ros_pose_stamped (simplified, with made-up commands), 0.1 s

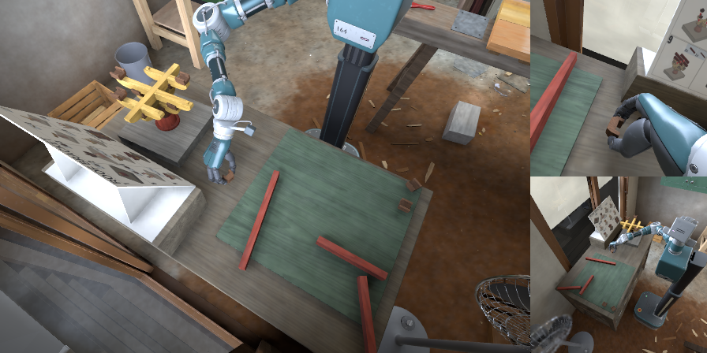R 645 -114 893, 2 27 -96, 100 -9 0, 29, tips 15 24 124, 23 68 125, 7 69 125, -10 40 59, -21 40 53. Base. Camera 928 241 1707, -38 -27 -88, -58 82 0
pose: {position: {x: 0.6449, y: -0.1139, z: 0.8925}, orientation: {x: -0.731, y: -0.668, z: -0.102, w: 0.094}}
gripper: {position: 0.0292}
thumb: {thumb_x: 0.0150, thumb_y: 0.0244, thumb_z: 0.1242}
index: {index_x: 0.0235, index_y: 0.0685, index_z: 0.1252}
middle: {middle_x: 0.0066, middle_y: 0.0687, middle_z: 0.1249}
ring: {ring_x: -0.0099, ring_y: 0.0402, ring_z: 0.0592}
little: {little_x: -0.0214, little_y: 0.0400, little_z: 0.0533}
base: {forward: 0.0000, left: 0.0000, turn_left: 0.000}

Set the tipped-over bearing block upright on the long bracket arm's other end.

pose: {position: {x: 0.6456, y: -0.1124, z: 0.8978}, orientation: {x: -0.735, y: -0.676, z: -0.036, w: 0.038}}
gripper: {position: 0.0147}
thumb: {thumb_x: 0.0162, thumb_y: 0.0354, thumb_z: 0.1222}
index: {index_x: 0.0232, index_y: 0.0629, index_z: 0.1241}
middle: {middle_x: 0.0065, middle_y: 0.0637, middle_z: 0.1233}
ring: {ring_x: -0.0100, ring_y: 0.0411, ring_z: 0.0577}
little: {little_x: -0.0210, little_y: 0.0403, little_z: 0.0523}
